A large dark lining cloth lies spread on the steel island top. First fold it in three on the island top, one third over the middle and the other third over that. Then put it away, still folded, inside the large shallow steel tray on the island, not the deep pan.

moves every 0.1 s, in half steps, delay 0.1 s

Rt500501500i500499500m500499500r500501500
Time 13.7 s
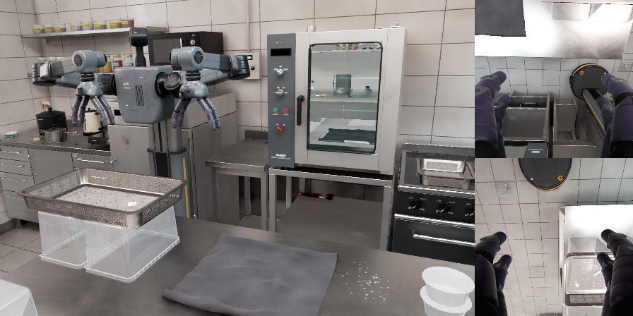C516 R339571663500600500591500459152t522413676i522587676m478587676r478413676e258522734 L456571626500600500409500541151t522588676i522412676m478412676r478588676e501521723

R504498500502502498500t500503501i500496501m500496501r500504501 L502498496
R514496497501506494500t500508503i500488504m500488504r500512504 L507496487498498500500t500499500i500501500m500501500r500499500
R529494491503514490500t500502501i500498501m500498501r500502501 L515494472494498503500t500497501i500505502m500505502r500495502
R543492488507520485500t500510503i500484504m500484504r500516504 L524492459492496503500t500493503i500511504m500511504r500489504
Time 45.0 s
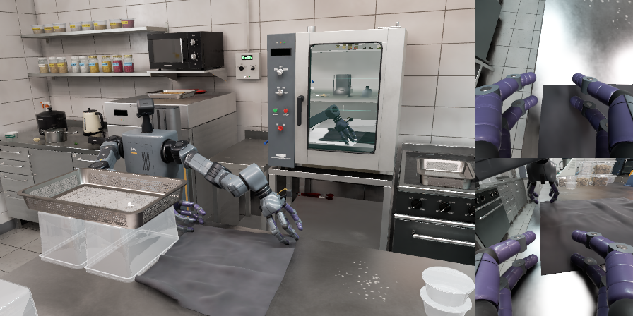C516 R452668606586526456454500411058t522462676i522538676m478539676r478462676e320647713 L547668573554582480466500406058t522538676i522462676m478462676r478539676e472644682

Rt500505500i500496500m500496500r500504500 L500508500500500500500t500494500i500505500m500505500r500495500
hold
Rt500505500i500496500m500496500r500504500 Lt500494500r500495500
Rt500505500i500496500m500495500r500504500 Lt500494500i500505500m500505500r500494500
Rt500505500i500496500r500504500 Lt500494500i500505500m500505500
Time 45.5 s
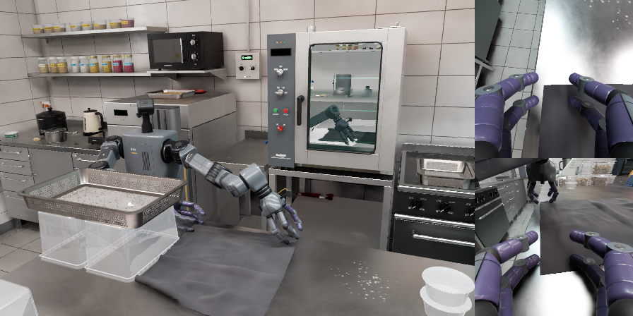C516 R452668606586526456454500411049t522467676i522535676m478536676r478465676e320647713 L547668573554582480466500406047t522533676i522466676m478465676r478536676e473645682

Rt500505500i500496500m500495500r500504500 Lt500494500m500505500r500494500
Rt500505500i500496500m500495500r500504500 Lt500494500i500504500m500505500r500494500
Rt500505500i500496500m500495500r500504500 L500508498t500494500i500504500m500505500r500494500
Rt500505500i500496500m500495500r500504500 Lt500494500i500504500r500494500
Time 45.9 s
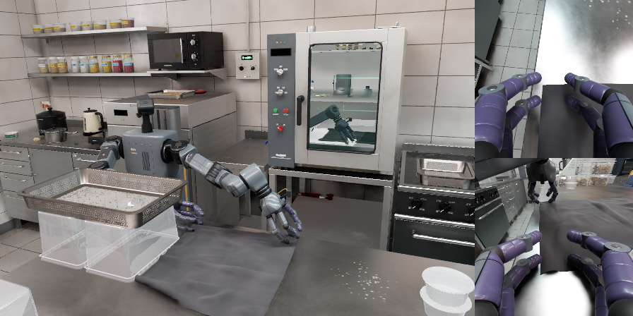C516 R452668606586526456454500411038t522473676i522530676m478533676r478469676e320647713 L546668573554582480466500406035t522525676i522471676m478469676r478531676e473645682

Rt500505500i500496500m500495500r500504500 Lt500494500i500504500m500505500r500494500
Rt500505500i500496500m500495500r500504500 Lt500494500i500504500m500504500r500494500
Rt500505500i500496500m500495500r500504500 Lt500494499i500504500m500504500r500494499
Rt500505500i500496500m500494500r500504500 Lt500494499i500504500m500504500r500494499
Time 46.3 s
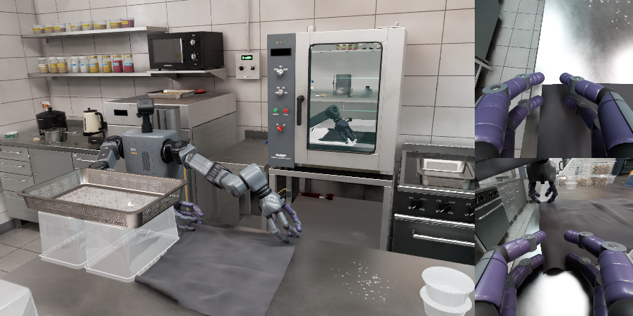C516 R452668606586526456454500411027t522479676i522525675m478529676r478474676e320647713 L546668573554582480466499406022t522517676i522476676m478473676r478527676e473645682

Rt500505500i500496500m500494499r500504500 Lt500495500i500504500m500504500r500494500
Rt500505500i500496500m500494499r500504500 Lt500496500i500504500m500504500r500496500
Rt500505500i500496500m500494499r500504500 Lt500496500i500504500m500504500r500496500
Rt500505500i500496500m500495500r500504500 Lt500496500i500504500m500504500r500495500
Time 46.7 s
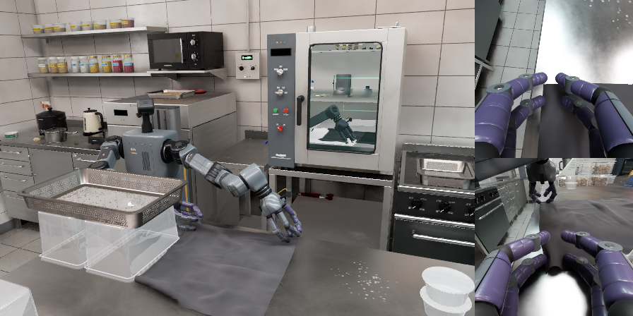C516 R452668606586526456454500411016t522486676i522521675m478524676r478478676e320647713 L546668573554582480466500406011t522510676i522481676m478477676r478521676e473645682

Rt500505500i500496500m500495500r500505500 Lt500496500i500504500m500504500
Rt500505500i500496500m500495500r500505500 Lt500496500i500504500m500504500r500495500
Rt500505500i500496500m500494499r500505500 Lt500496500i500504500m500504500r500495500
Rt500505500i500496500m500494499r500505500 Lt500496500i500504500m500504500r500495500
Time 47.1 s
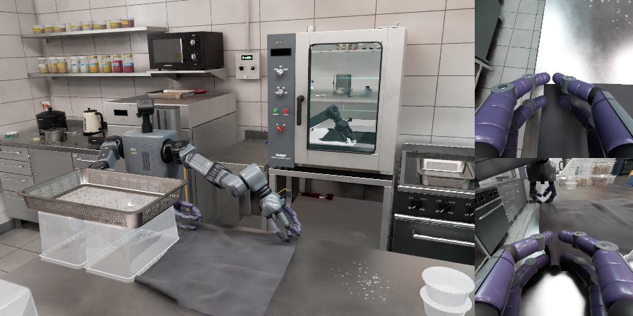C516 R452668606586526456454500411005t522492676i522516676m478520676r478483676e320647713 L546668573554582480466500406001t522505676i522485676m478480676r478517676e473645682

Rt500504500i500496500m500494499r500505500 Li500505500m500504500r500495500
Rt500503500i500496500m500495500r500505500 Lt500498500i500505500m500504500r500495500
Ri500495500m500495500r500505500 Li500506499m500504500r500495500
Ri500494500m500495500r500505500 Li500507499m500504500r500495500
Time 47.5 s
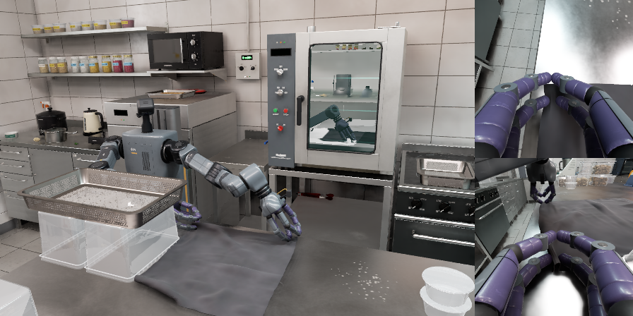C516 R452668606586526456454500411000t522496676i522513676m478516676r478489676e320647713 L546668573554582480466500406000t522504677i522487677m478484676r478512676e473645682

Ri500493499m500494499r500506499 Li500508499m500504500r500495500
Ri500492499m500493499r500506500 Li500508499m500504500r500495500
Ri500492499m500493499r500506500 Li500509498m500504500r500495500
Ri500491498m500498499 Li500509498m500505500r500495500
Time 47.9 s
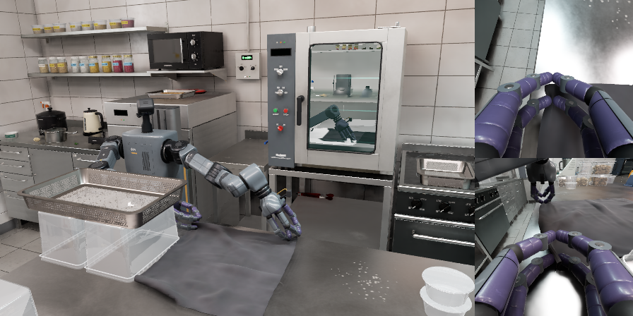C516 R452668606586526456454500411000t522495677i522511677m478513677r478493677e320647713 L546668573554582480466500406000t522505677i522490678m478488676r478507676e473645682

Rt500507497i500491496m500491496r500508496 Lm500505500r500495500
Rt500516492i500478489m500478490r500520489 Lm500506499
Rt500525485i500465479m500464480r500533479 Lm500507499
Rt500531480i500457471m500456472r500541471 Lt500489495i500516493m500512495r500487494
Lt500479489i500530484m500526486r500474485
Lt500470482i500542473m500539476r500461474
Rm500457473r500541472 Lt500468480i500546469m500542473r500458471
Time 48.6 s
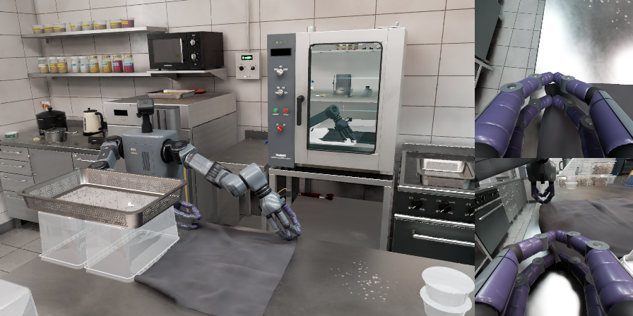C516 R452668606586526456454500411000t522497676i522509677m478513677r478495676e320647713 L546668573554582480466500406000t522505677i522492678m478490677r478506677e473645682

Lr500458471
hold
hold
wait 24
R500500500 L500504500
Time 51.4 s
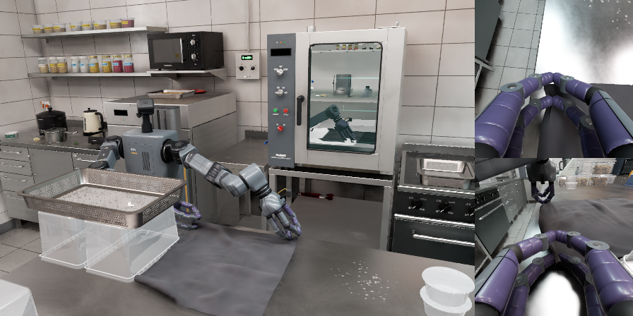C516 R452668606586526456454500411000t522497676i522509677m478513677r478495676e320647713 L546668573554582480466500406000t522504677i522492678m478490676r478505676e473645682

R502494500 L500498502
R502486504e494484497 L501488506
R505476512e489472495 L501478512
R506470519 L504470520e522496516
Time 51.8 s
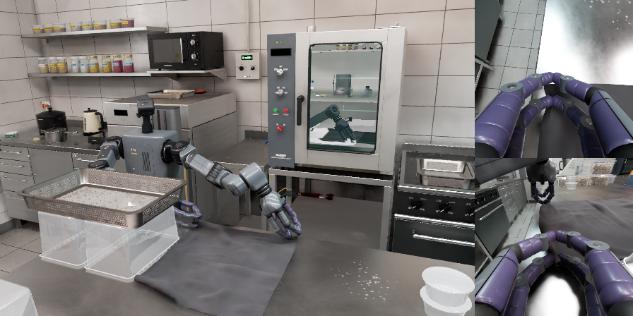C516 R453666607586527456454500411000t522497676i522509677m478513677r478495676e319645713 L547667574554582480466500406000t522504677i522492678m478490676r478505676e473645683

R511470525500500502500 L509470527
R511480525 L509480525
R508490519 L506490517
R503496508 L503496508
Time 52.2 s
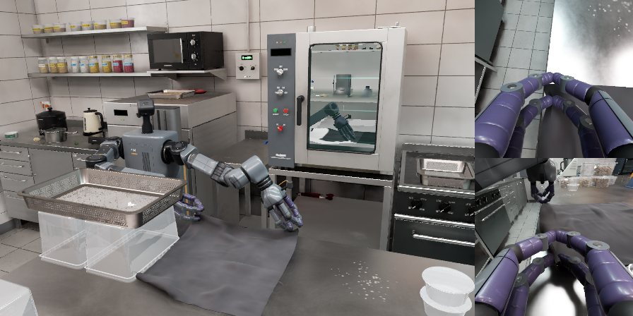C516 R455661611585528456454500411000t522497676i522509677m478513677r478495676e317637712 L548662579554582480466500406000t522504677i522492678m478490676r478505676e479645687

hold
hold
R498500502 L500498502
hold
hold
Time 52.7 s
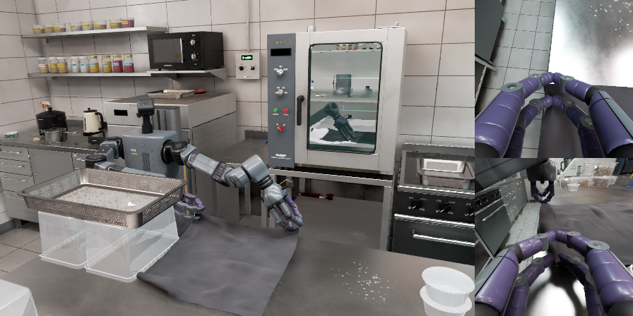C516 R455660612586527456454500411000t522497676i522509677m478513677r478495676e316636712 L549662579554582480466500406000t522504677i522492678m478490676r478505676e479645688

hold
L498498502
hold
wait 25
R503498510502500502500 L503500510
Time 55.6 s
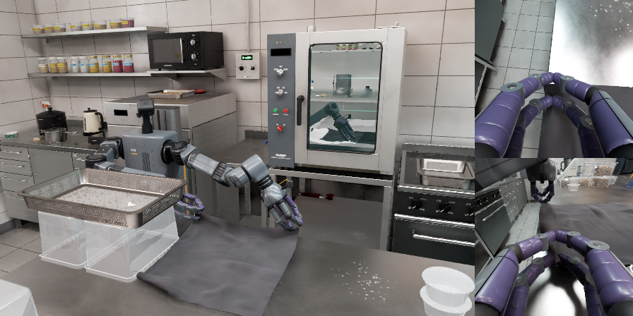C516 R455661612586527456454500411000t522497676i522509677m478513677r478495676e316636712 L549661579554582480466500406000t522504677i522492678m478490676r478505676e480645688

R508498519 L506500519
R511498531500498502500 L511498531e538496538
R514498541e486506499 L514498539e548490553
R514500539500498502500 L512498537e544486552
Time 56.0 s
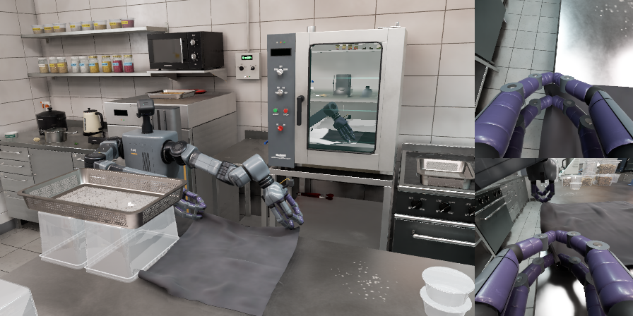C516 R457660617585529457455500411000t522497676i522509677m478513677r478495676e315634712 L550662584555581480466500406000t522504677i522492678m478490676r478505676e484645693

R511500531 L507498527e530486537
R506498519 L506500521e525478530
R506502517 L508500519e523474530
R506500519500498500500 L504496516e517478524
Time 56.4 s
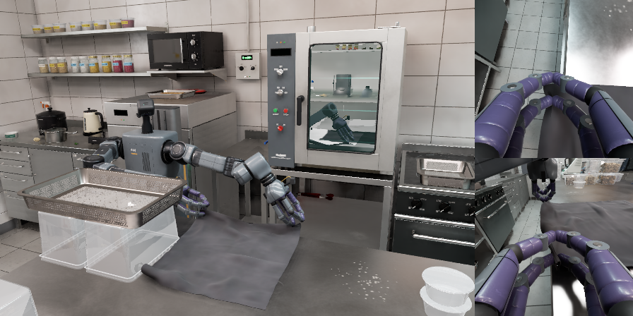C516 R459661622585530457455500411000t522497676i522509677m478513677r478495676e313638712 L552662590555581480466500406000t522504677i522492678m478490676r478505676e492642702

R506498521 L499496514500502502500e505508514
R506498519500498500500 L504498520e500532504
R509502527502498500500 L511504529e496552504
R514500535502498502500 L516502537e492560503
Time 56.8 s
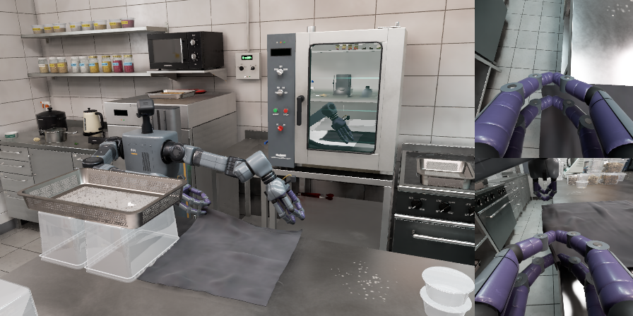C516 R461661627586530458456500410000t522497676i522509677m478513677r478495676e312640712 L553661593554582479465500406000t522504677i522492678m478491676r478504676e495643706

R516498541500498502500 L516500541
R519498548500498502500 L517498547
R520498556500496502500 L517498552t500502499i500502498m500499500r500503500
R522500560502496502500 L520500556t500503499i500501498
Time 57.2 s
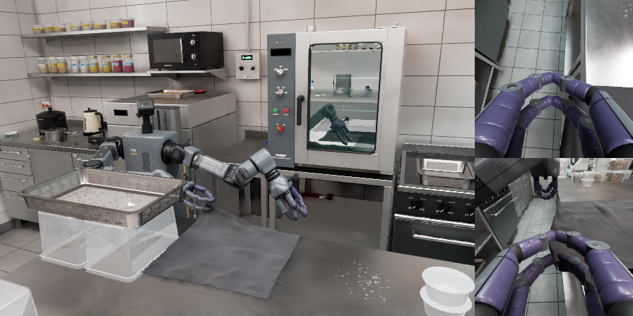C516 R465661636586532460458500409000t522497676i522509677m478513677r478495676e312645712 L557662603553582479465499407000t522504677i522492678m478491676r478504676e493655708

R522500558502498502500e502514502 L520500556i500500498m500498500r500503500
R522500556500498502500e504510502 L518500554502500498500t500493496i500511494m500510495r500491495
R519498552500496502500e506510501 L515500549t500496498i500506497m500505498r500495498
R516500539e506510501 L512498537502500500500r500496498
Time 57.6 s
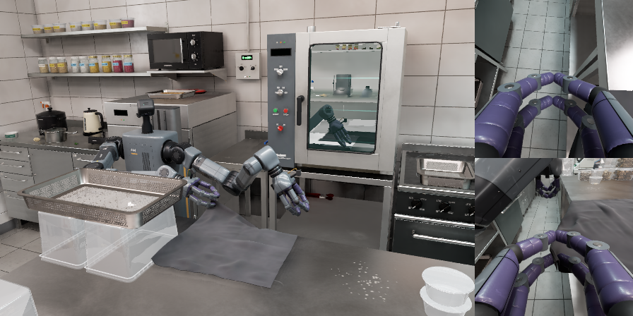C516 R470661649586534462460500409000t522497676i522509677m478513677r478495676e312648713 L562662615554582479464499407000t522507676i522492676m478491675r478506675e492666712

R511500525 L508498523
R503500514 L503500510
Lt500498498i500505498
hold
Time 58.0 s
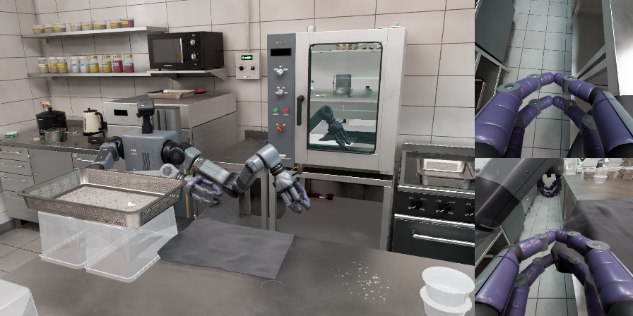C516 R472661654586534463460500408000t522497676i522509677m478513677r478495676e313651713 L564662619553582479464500407000t522507676i522492676m478490676r478506676e491669714

Lt500498499
hold
R500500500 Li500504498r500497498
hold
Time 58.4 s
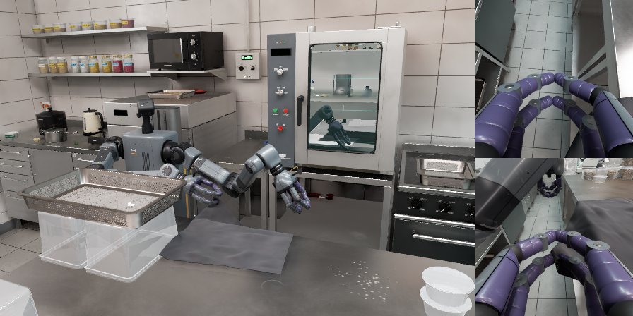C516 R472661654586534463461500408000t522497676i522509677m478513677r478495676e313650713 L564662619554582480464500407000t522508675i522492676m478490676r478506676e491669714

hold
hold
hold
hold
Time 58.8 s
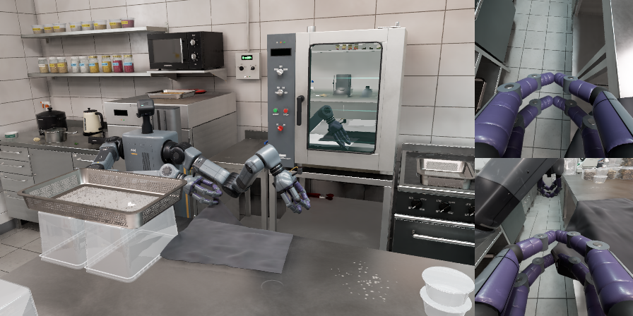C516 R472661654586534463461500408000t522497676i522509677m478513677r478495676e313650713 L564662619554582480464500407000t522508675i522492676m478491676r478507675e491669713

hold
hold
hold
hold
hold
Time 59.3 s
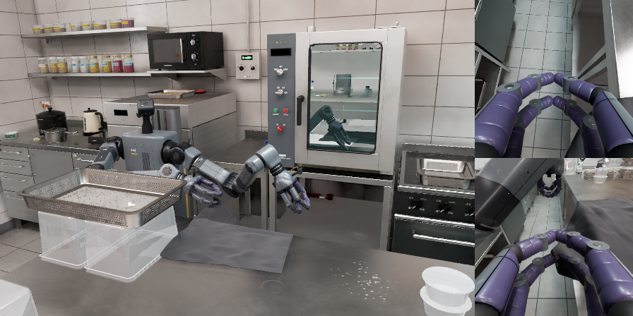C516 R472661654586534463461500408000t522497676i522509677m478513677r478495676e313650713 L563662619554582480464500407000t522508675i522492676m478491676r478507675e491669713

hold
Lt500498499
Lm500503499
hold
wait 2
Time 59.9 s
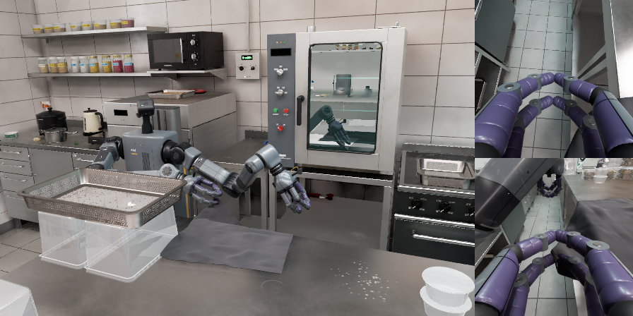C516 R472661654586534463461500408000t522497676i522509677m478513677r478495676e313650713 L563662619554582480464500407000t522508675i522492676m478491676r478507675e491669713

Li500503499
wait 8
L493498495500504500500
L487496487500508500500r500497499
L477494476500514500500t500501499i500500499m500500499r500500499
L468492465500520502500t500506500i500495500m500496500r500505500
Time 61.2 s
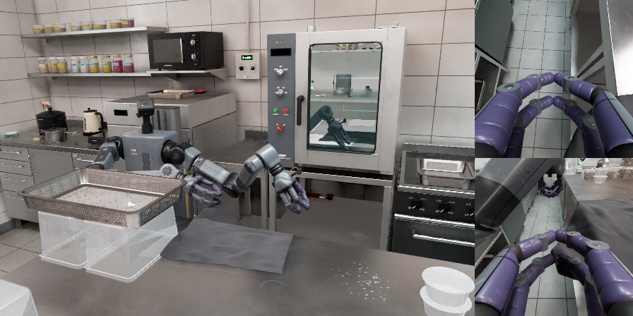C516 R472661654586534463461500408000t522497676i522509677m478513677r478495676e313650713 L562662618553582478462500408000t522508675i522492676m478491676r478507675e491669713

L464492460500524502500t500511500i500489500m500491500r500511500e504488496
L463492458500524502500t500508501i500491501m500493501r500509501
L464492460502524502500t500507501i500491501m500492501r500509501
L461490458500526502500t500506500i500493500m500493500r500507500
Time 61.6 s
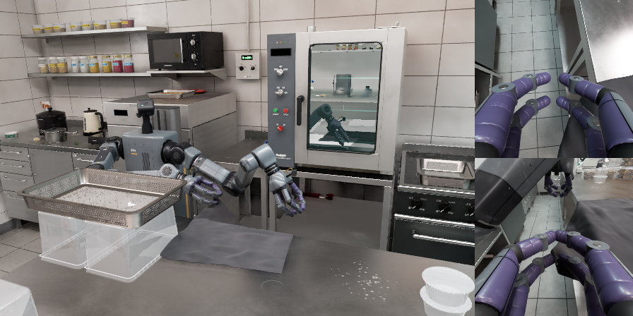C516 R472661654586534463461500408000t522497676i522509677m478513676r478495676e313650713 L555660609548583471447501415015t522518675i522484676m478484676r478515675e491666712

L461492458500526502500i500495500m500495500r500505500
L463490458500526502500t500504500i500496500m500496500r500505500
L463490458500526502500i500497500m500497500
L461492458500526502500t500504500i500495500m500495500r500505500e506476495
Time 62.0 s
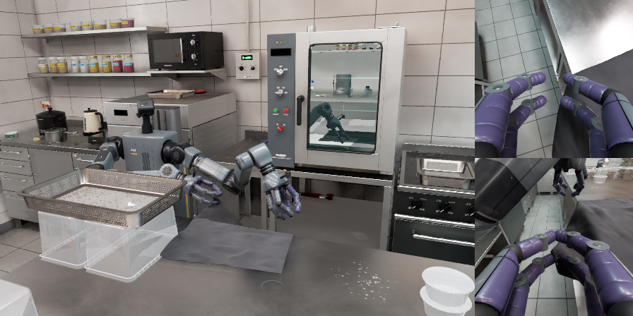C516 R472661654586534463461500408000t522497676i522509677m478513676r478495676e313651713 L546659599541584463432501427027t522524676i522477676m478478676r478522676e492663710

L461492458500524502500
L463490458500524502500t500504500i500496500m500495500r500504500
L463492458500526502500r500504500
L461494458498526502500t500504500i500496499m500496500r500505500
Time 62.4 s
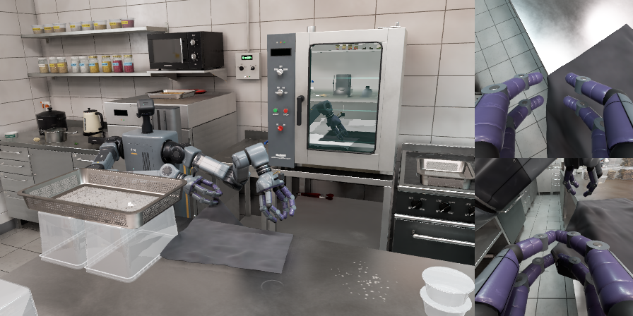C516 R472661654586534463461500408000t522497676i522509677m478513676r478495676e313650713 L538657590533584458420501440036t522528676i522472676m478473676r478527676e493656708

L462498460498524502500t500504500m500496500r500504500
L460500462498524500500t500504500i500496500m500496500r500504500
L458504464496526500500t500504500i500495500m500496500r500504500e504484496
L458506464496526500500t500504500i500495500m500496500r500504500
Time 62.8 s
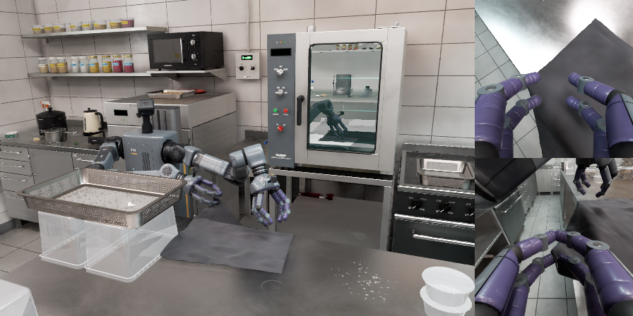C516 R472661654586534463461500408000t522497676i522509677m478513676r478495676e313650713 L529657581524585452410501456045t522532676i522468676m478468676r478532676e493651706

L458508464496524500500t500504500i500495500m500495500r500505500
L458508462496524500500t500504500i500496500m500496500r500504500
L458508460496524500500t500505500i500495500m500495500r500505500
L458506462496524500500m500496500r500504500
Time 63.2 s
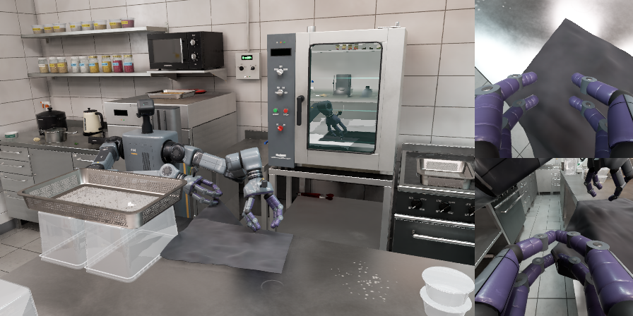C516 R472661654586534463461500408000t522497676i522509677m478513676r478495676e313650713 L520659572515584447404500474055t522537676i522463676m478463676r478537676e494647705

L460506464496524500500t500505500i500495500m500495500r500505500
L462506466496522500500t500502500i500497500m500497500r500503500
L462506464496522500500t500505500i500495500m500494500r500505500
L460508462496524500500t500502500i500497500m500497500r500503500
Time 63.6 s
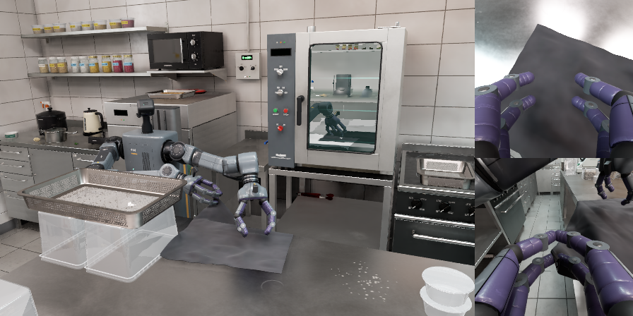C516 R472661654586534463461500408000t522497676i522509677m478513676r478495676e313650713 L511661564506583444400500491065t522543676i522458676m478458676r478542676e492644702

L458508460496524500500t500506500i500494500m500494500r500506500
L458508462498522500500t500502500i500497500m500498500r500503500
L462510468498520500500t500506500i500494500m500494500r500506500
L469514473496516498500t500502500i500497500m500497500r500503500
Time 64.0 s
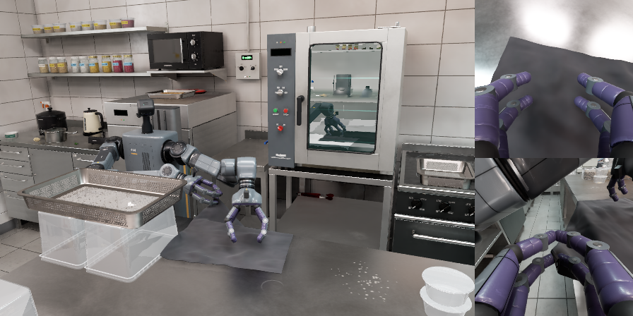C516 R472661654586534463461500408000t522497676i522509677m478513676r478495676e313650713 L502663556495582443400500508075t522547676i522453676m478453676r478547676e484648693

L482520484498510498500t500506500i500494500m500494500r500506500
L491526493500506500500t500502500i500498500m500497500r500502500
L498522498t500504500i500496500m500496500r500504500
L500516500498500500500
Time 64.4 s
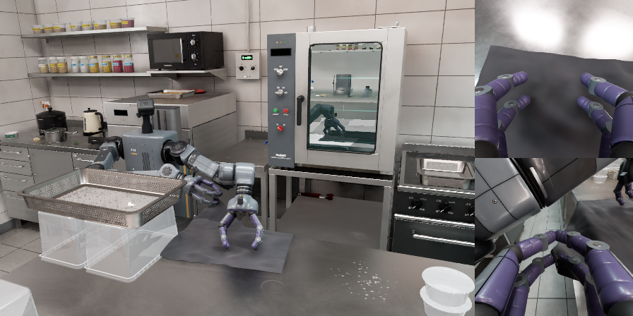C516 R472661654586534463461500408000t522497676i522509677m478513676r478495676e313650713 L497667552490581443402500518085t522552676i522448676m478448676r478552676e480650689

hold
R500500500500500502500 L498508500m500497500
Lm500497500r500503500
hold
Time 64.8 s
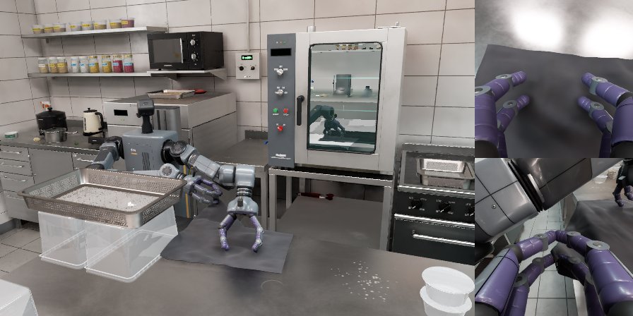C516 R472661654586534463461500408000t522497676i522509677m478513676r478495676e313650713 L497668552490581442402500518089t522554676i522446676m478447676r478553676e481650690

Lm500497500
Lr500504500
Lm500497500
Lr500504501
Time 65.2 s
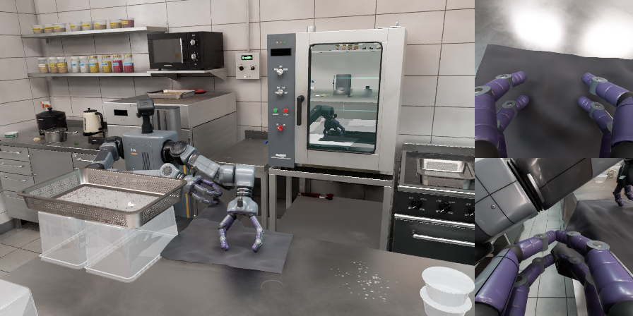C516 R472661654586535463461500408000t522497676i522509677m478513676r478495676e313650713 L497668552490581442402500518089t522554676i522446676m478446676r478553676e481650690

hold
hold
R497500490 L495508490498500500500
R492498477500500498500 L490508477494500501500
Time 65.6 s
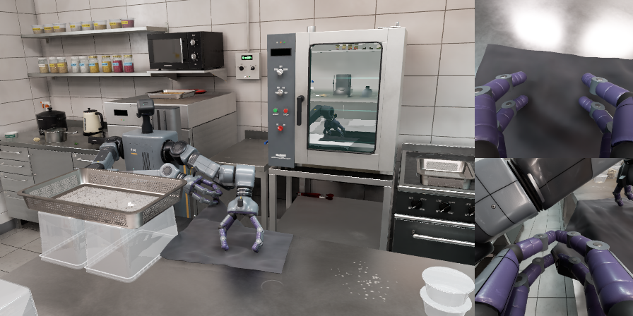C516 R472661654586535463461500408000t522497676i522509677m478513676r478495676e313650713 L497668552490581442402500518089t522554676i522446676m478445676r478555676e481650690

R486498459 L484506459490502501500
R482500446500502498500 L478506446484502502500
R480500440 L474506438480502502500
R478500438500504498500e500472496 L473506436478502504500m500501501r500499500
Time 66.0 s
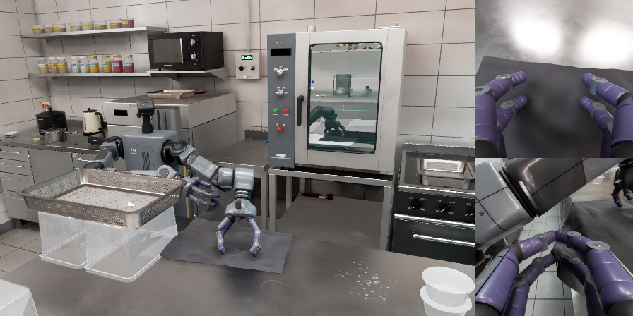C516 R469661646586534462460500408000t522497676i522509677m478513676r478495676e313647713 L494668544488576436402500519089t522554676i522446676m478443676r478557676e476651687

R477498436498504496500 L473506434476502504500
R478500438498504496500 L473506434474502505500m500502501r500498500
R478502442 L474506438474502505500
R481500448498504498500 L476506442476502504500m500503500
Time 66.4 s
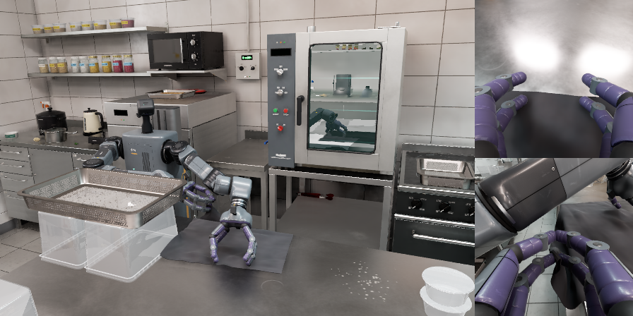C516 R464660632586531460458500409000t522497676i522509677m478513676r478495676e313642712 L488668531484564425402500521089t522554676i522446676m478444676r478556676e469652681

R484500459 L481504456480502504500r500499500
R487502473500502498500 L485504471486500503500r500499500
R492498485 L495504486
L497502494498500500500r500499500
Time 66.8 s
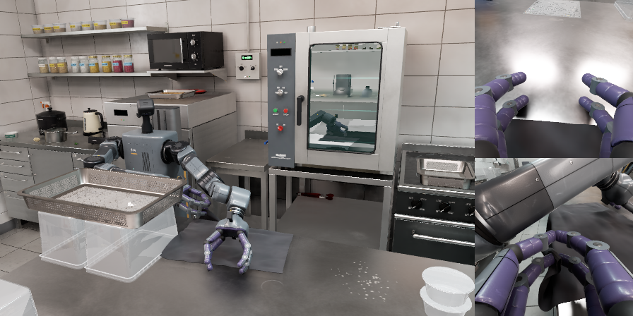C516 R461660623586530458456500410000t522497676i522509677m478513676r478495676e314639712 L484668521481552417403500523089t522554676i522446676m478446676r478555676e463652677

L498502498
hold
Lm500499500
hold
